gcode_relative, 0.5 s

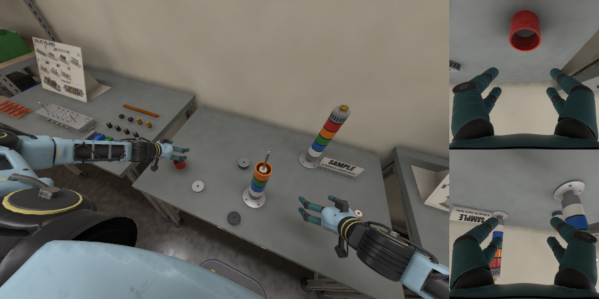R 428 -156 182, 62 31 -72, -44 90 1, 80, tips 19 -48 131, 19 48 131, -19 48 131, -19 -47 131. L 478 430 111, 69 -7 -72, 9 100 0, 80, tips 18 48 131, 19 -48 131, -19 -48 131, -19 48 131. Base. Camera 122 32 714, 57 26 -78, 41 -91 0

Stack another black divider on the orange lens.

T1 G91 G1 X12.5 Y-72.6 Z-33.0 A-0.2 B-0.2 C-6.9 S79.6
T2 G91 G1 X0.0 Y0.0 Z0.0 A0.0 B0.0 C0.0 S80.6
